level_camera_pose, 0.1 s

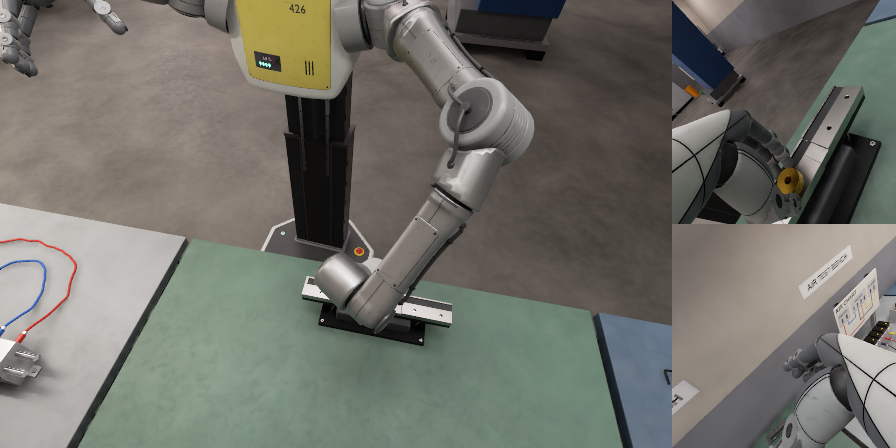R -326 217 455, 44 53 -73, -89 17 -42, 104, tips 9 -10 133, 25 112 135, 7 113 135, -11 113 131. L 103 763 388, 0 100 0, -66 0 -75, 25, tips 15 -29 134, 25 -72 136, 6 -69 135, -12 -64 132. Camera 1727, 1 79 62, 100 -2 0
R418554364544553427411517458104t500500500i500500500m500500500r500500500 L526691347500600500434500425025t500500500i500500500m500500500r500500500

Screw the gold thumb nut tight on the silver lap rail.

R419554364544553427411517458104 L526691347500600500479500402029t500502499i500498499m500497500r500496500
